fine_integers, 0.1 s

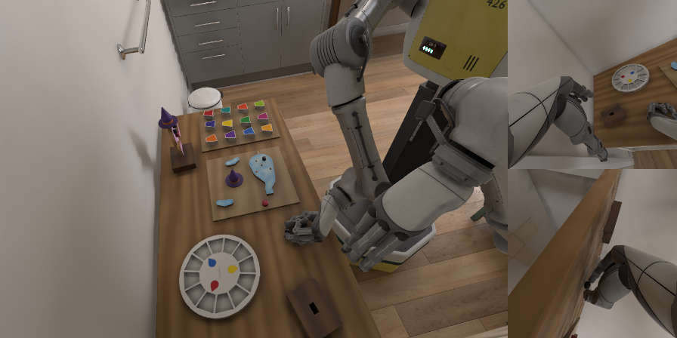R 668 58 16, 70 -57 -42, 63 78 0, 7, tips 16 34 133, 17 68 135, 7 47 79, -11 44 70. L 631 240 277, 0 0 -100, -100 0 0, 104, tips 9 10 133, 25 -112 135, 6 -113 135, -11 -113 131. Camera 886 307 689, -29 -57 -77, -85 52 -7
66779,5775,1568,6814,19174,-4350,706,1591,3405,13333,1673,6758,13476,662,4704,7861,-1082,4355,6986,63078,23957,27694,22205,-22202,-16,10370,877,988,13310,2492,-11246,13485,648,-11254,13531,-1139,-11329,13127

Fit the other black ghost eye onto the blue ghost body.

66873,5733,1350,6797,19164,-4326,1005,1562,3158,13386,1650,6878,13555,633,4705,8070,-1083,4356,7188,63120,23950,27723,22214,-22213,-19,10370,877,986,13311,2493,-11248,13484,648,-11251,13532,-1139,-11329,13127
